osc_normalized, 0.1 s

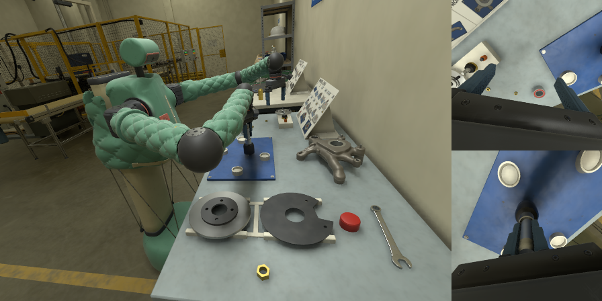R 589 -37 126, 0 0 -100, -62 -78 0, 20. L 726 226 220, 0 0 -100, -69 -73 0, 110. Base. Camera 729 -973 535, -24 86 -45, 97 21 -12

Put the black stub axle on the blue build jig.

[0.001, 0.001, -0.007, 0.000, 0.000, 0.000, 1.00, 0.000, 0.000, 0.000, 0.000, 0.000, 0.000, -1.00, 0.000, 0.000, 0.000]
